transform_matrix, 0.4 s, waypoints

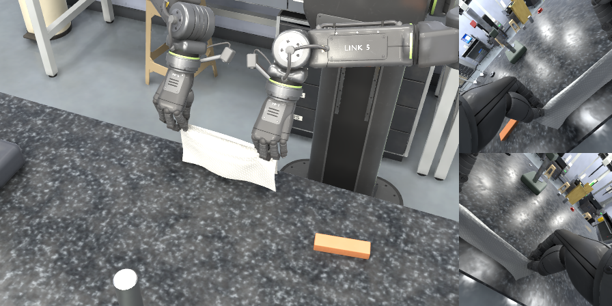R 511 -256 114, -13 1 -99, 99 -7 -13, 0, tips 12 33 105, 18 41 105, 5 42 105, -11 38 102, -23 39 92. L 523 -79 115, -13 1 -99, -99 7 13, 0, tips 13 -32 105, 18 -43 106, 4 -41 106, -11 -38 103, -23 -40 92. Camera 1239 143 836, -66 -27 -70, -38 93 0
right matrix: 0.073 0.989 -0.128 0.511 0.997 -0.073 0.005 -0.256 -0.004 -0.129 -0.992 0.114; gripper: 0.000; thumb: 0.012 0.033 0.105; index: 0.018 0.041 0.105; middle: 0.005 0.042 0.105; ring: -0.011 0.038 0.102; little: -0.023 0.039 0.092
left matrix: -0.069 -0.989 -0.130 0.523 -0.998 0.069 0.009 -0.079 0.000 0.130 -0.992 0.115; gripper: 0.000; thumb: 0.013 -0.032 0.105; index: 0.018 -0.043 0.106; middle: 0.004 -0.041 0.106; ring: -0.011 -0.038 0.103; little: -0.023 -0.040 0.092

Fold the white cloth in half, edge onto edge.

right matrix: 0.072 0.988 -0.133 0.508 0.997 -0.072 0.006 -0.254 -0.003 -0.133 -0.991 0.114; gripper: 0.001; thumb: 0.016 0.058 0.093; index: 0.016 0.026 0.098; middle: 0.004 0.034 0.101; ring: -0.011 0.039 0.103
left matrix: -0.066 -0.987 -0.144 0.519 -0.998 0.065 0.013 -0.076 -0.004 0.144 -0.990 0.115; thumb: 0.016 -0.057 0.093; index: 0.016 -0.027 0.098; middle: 0.004 -0.034 0.101
